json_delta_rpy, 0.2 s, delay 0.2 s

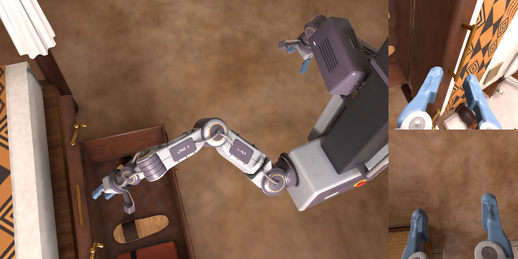R 357 -36 944, 8 8 -99, 100 3 8, 72. L 201 729 854, 12 65 -75, 13 74 66, 28. Base. Camera -267 635 2131, 40 -18 -90, -40 -92 1

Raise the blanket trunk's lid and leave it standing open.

{"left": {"position": {"x": -0.3, "y": -1.1, "z": -0.1}, "rotation": {"roll": 0.1, "pitch": -0.2, "yaw": -0.1}}}
